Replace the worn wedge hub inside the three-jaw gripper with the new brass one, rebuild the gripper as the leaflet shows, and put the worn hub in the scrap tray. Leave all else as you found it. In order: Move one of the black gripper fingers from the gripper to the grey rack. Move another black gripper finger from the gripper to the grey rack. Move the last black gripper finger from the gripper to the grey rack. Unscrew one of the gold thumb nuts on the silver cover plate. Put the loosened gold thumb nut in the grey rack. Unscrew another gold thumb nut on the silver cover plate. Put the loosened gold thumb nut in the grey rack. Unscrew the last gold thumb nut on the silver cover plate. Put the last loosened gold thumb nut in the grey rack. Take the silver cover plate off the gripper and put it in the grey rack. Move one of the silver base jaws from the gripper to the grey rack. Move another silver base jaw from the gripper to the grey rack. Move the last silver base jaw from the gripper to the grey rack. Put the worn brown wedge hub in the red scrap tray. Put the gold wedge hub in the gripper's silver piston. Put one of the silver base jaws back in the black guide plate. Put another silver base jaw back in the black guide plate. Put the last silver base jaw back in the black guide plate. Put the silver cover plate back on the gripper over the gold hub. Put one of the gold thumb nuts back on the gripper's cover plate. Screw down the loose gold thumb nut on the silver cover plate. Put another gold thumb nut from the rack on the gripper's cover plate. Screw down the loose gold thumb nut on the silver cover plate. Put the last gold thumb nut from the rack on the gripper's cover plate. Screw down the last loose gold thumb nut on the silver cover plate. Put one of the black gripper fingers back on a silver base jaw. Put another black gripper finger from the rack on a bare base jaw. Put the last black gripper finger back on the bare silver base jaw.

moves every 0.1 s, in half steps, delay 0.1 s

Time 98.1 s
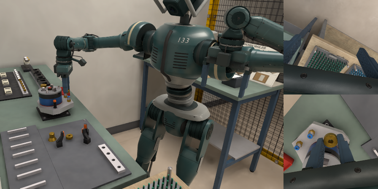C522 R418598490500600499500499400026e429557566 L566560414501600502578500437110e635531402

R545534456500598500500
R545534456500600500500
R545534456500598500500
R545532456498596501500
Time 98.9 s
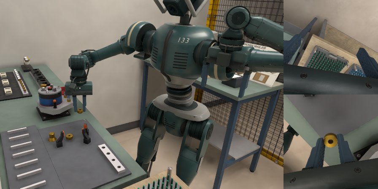C522 R438614473499600500401499486026e429576546 L566560414501600502578500437110e635531402

R531550472500560500500e510526471
R525554479500544500500
R514542489498524501500
R503528496
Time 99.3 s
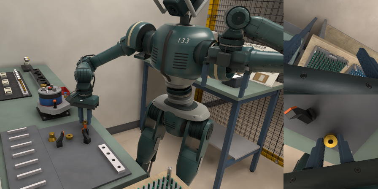C522 R445625468499600501403498526026e431582540 L566560414501600502578500437110e635531402

R500514500
hold
hold
R500500500
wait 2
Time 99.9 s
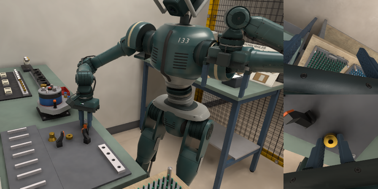C522 R445627468498600501404498528026e432583540 L566560414501600502578500437110e635531402

hold
R500500500500500500515
R500500500500500500512
hold
hold
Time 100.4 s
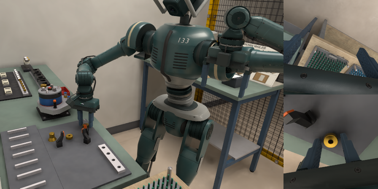C522 R445627468498600501404498528038e432583540 L566560414501600502578500437110e635531402

hold
R498484501500502500500
R493464503502504499500
R477446511500516500500
R461438525500534500500e483464524
